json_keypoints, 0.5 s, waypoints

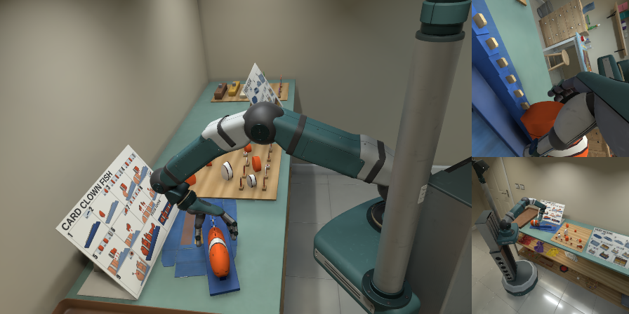R 387 349 903, -39 10 -91, -28 -96 1, 89, tips 15 -6 124, 24 99 126, 6 99 126. Base. Camera -328 586 1637, 77 -36 -52, -47 -88 -9
{"arm": {"points": [433.7, 336.4, 1013.0, 402.0, 401.4, 902.8, 371.7, 296.4, 903.7], "thumb": [15.4, -5.5, 124.1], "index": [24.2, 98.6, 125.6], "middle": [6.1, 98.8, 125.7]}, "base": [0.0, 0.0, 0.000]}

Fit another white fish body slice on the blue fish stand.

{"arm": {"points": [438.9, 331.7, 1049.4, 407.3, 398.5, 940.1, 376.6, 293.1, 939.7], "thumb": [15.5, -6.4, 124.5], "index": [24.2, 98.8, 125.5], "middle": [6.0, 99.1, 125.7]}}
